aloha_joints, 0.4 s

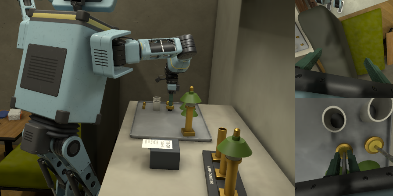R joints 115 37 -125 86 -80 60 -76, 532 -267 872, -1 0 -100, 86 50 0, 19. L joints 4 139 37 119 138 -79 46, 353 249 1213, 0 0 -100, 0 100 0, 110. Torso joints 470. Base. Camera -955 -1035 1382, 81 51 -28, 54 -84 4
[0.064, 2.427, 0.640, 2.073, 2.406, -1.375, 0.811, 1.00, 2.014, 0.648, -2.184, 1.495, -1.401, 1.051, -1.332, 0.18, 0.470, 0.000, 0.000, 0.000]

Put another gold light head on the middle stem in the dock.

[0.064, 2.427, 0.640, 2.073, 2.406, -1.375, 0.811, 1.00, 2.014, 0.648, -2.184, 1.494, -1.401, 1.051, -1.332, 0.02, 0.470, 0.000, 0.000, 0.000]
